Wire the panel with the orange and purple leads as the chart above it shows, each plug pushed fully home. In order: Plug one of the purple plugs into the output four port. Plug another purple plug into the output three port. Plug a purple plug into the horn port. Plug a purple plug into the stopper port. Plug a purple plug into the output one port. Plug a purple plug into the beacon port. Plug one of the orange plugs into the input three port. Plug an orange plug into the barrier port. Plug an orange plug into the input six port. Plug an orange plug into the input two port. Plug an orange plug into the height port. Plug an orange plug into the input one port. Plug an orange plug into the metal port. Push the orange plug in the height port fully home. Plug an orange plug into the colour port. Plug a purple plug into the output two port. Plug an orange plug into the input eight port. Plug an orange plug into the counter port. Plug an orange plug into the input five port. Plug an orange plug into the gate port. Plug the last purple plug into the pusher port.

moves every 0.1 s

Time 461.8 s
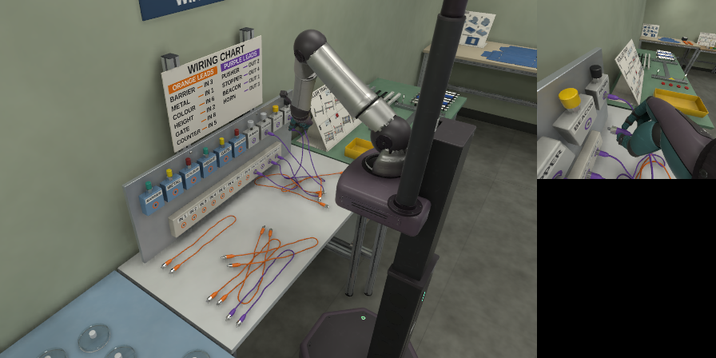C535 R528703635462586534566500575002t518535624i516559625m507546562r490543556l478542550e534588543

R482502513t500512496i502487495e482518495
R488501509e493509501
R493501506e501503505
R497500504
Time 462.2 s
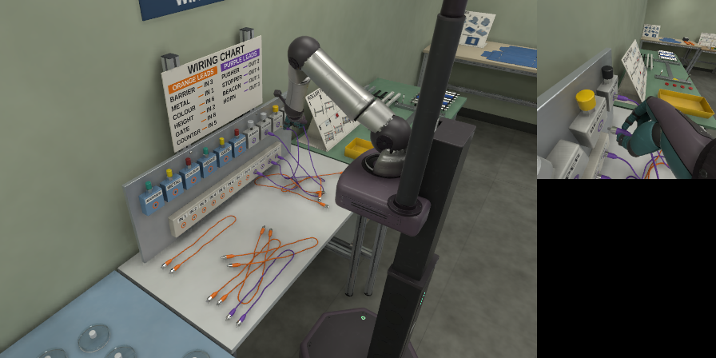C535 R523704638462586534566500575002t518535624i516558625m507546562r490543556l478542550e529592542

R498499502
R499498501
hold
R501499500t499510497
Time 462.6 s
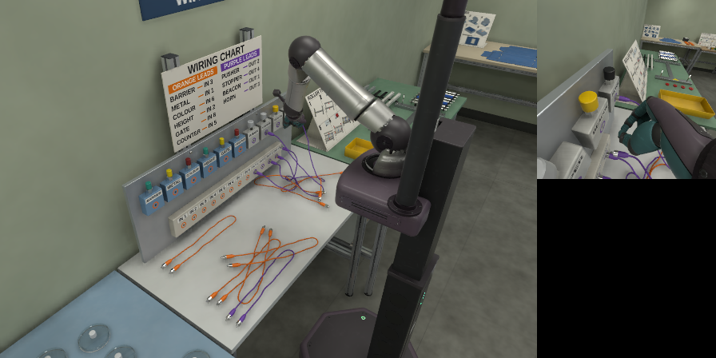C535 R522703638462586534566500575000t518541622i517552623m507546562r490543556l478542550e530592542

Rt499510497i501492497
Rt497498502i499504503m499498512r500497511l501497509
Rt498499502i499503503
Rt499500502i500501502
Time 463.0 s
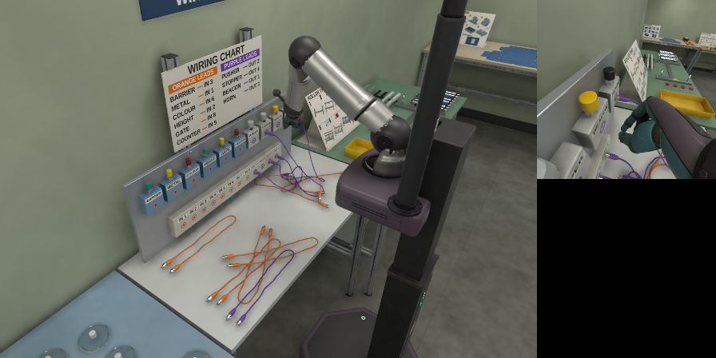C535 R522703638462586534566500575000t515540624i516555626m506543573r490540565l479539558e530592543

Rt500503500i501496500
Rt501507497i502491497r500501500
Rt502519492i504480491m500500497r500500497l500501498
Rt503529486i505471484l501500497
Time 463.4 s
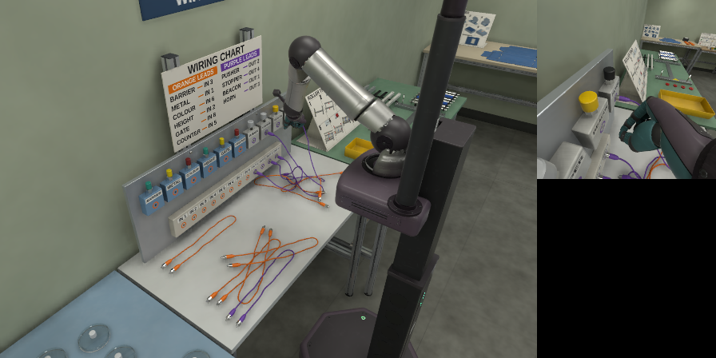C535 R522703638462586534566500575000t515542624i517551625m506544572r490540565l479539558e530592543

R502499500t504530485i506471484m501500497r500500497l501500497
Rm501500497r500500497l501501497
Rm500500497r500500497l500500498
Rt505528486m500500497r500500497l500500498
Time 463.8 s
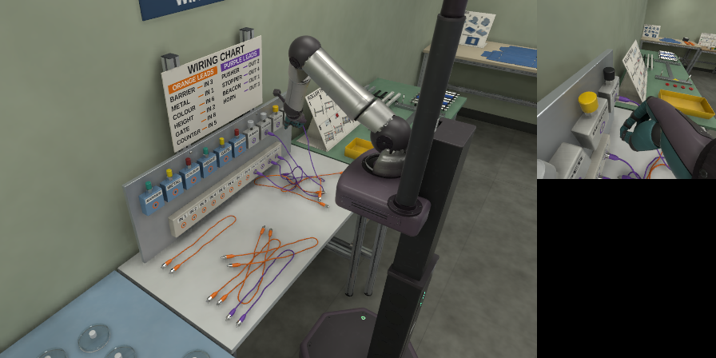C535 R522703639462586534566500575000t514544623i517551625m506544568r490540561l479539555e530592543

Rm500500497r500500497l500500498
Rm500500497l500501498
R505496496t505525488i505475487m500500499l500500499
R511490490t503510495i502489494m500500503r500500502l500500502
R522482483t502492500i499506499m500500506r500500504l500499503
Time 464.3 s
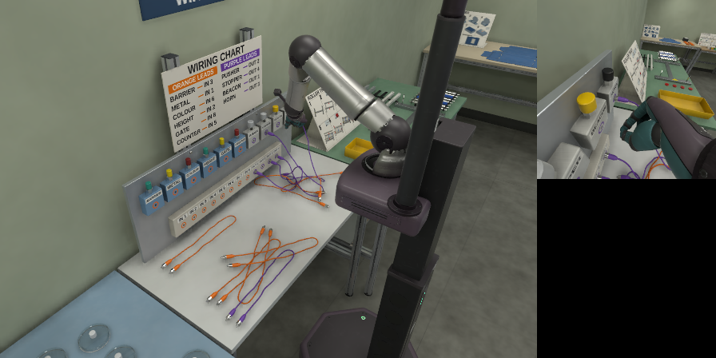C535 R523702638462586534566500575000t514543623i517552625m506544567r491540559l479540553e530591542

R533477474t501486501i498512500m500500507r500499504
R545477467m500500505r500500502l500500502
R554482460499498500500r500500502l500500502
R553489462497491496500
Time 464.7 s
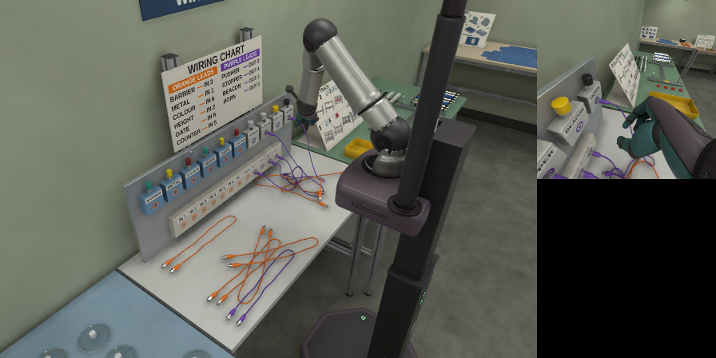C535 R537695628462586534566500575008t515530624i515563625m507544574r491539563l478539557e543578540

R543494469493480490500r500500502l500500502
R530499478491470484500i500501500
R521502485490465480500l500500502
R516504489492464478500r499501501
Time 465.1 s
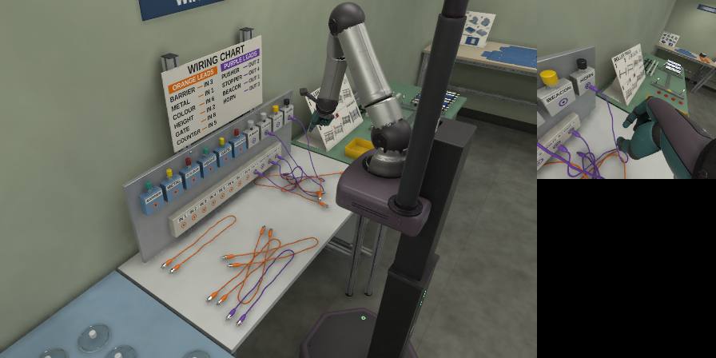C535 R549694618469594516542498591009t515529624i515564625m507544574r491539565l478539559e559569543

R512504492494464477500
R510504493497464477500
R508505492499464477500
R507506491502464477500l501500500
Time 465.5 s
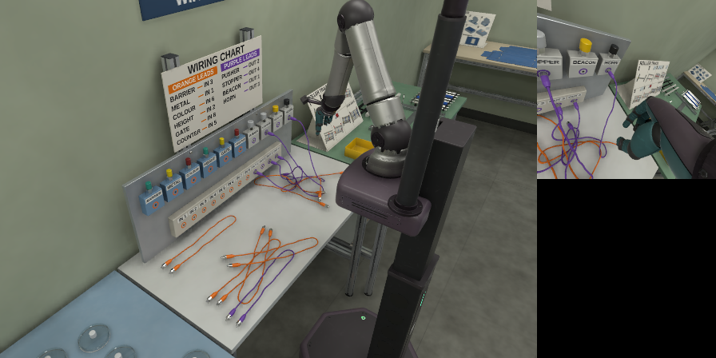C535 R554696615492600503499497600010t515529624i515564625m507544574r490540566l478539560e565568545

R507505491504463478500
R506505491507463480500
R506504491509462483500
R505505491510462485500
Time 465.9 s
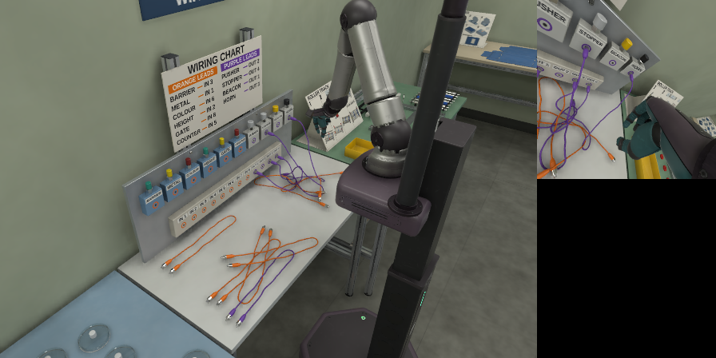C535 R557698613514598512456496590010t515529624i515564625m507544574r490540566l479539560e567568546

R505505492511462487500
R504505493511461489500
R503505493511460492500
R503506494511460494500
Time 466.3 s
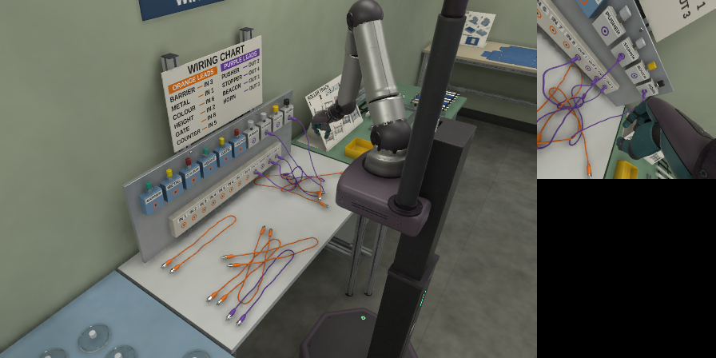C535 R558699611518593532420495559010t515529624i515564625m507544574r490540566l479539560e573569551

R502506495511459497500
R501506497509458499500
R500504499507458500500
R500504501505458501500
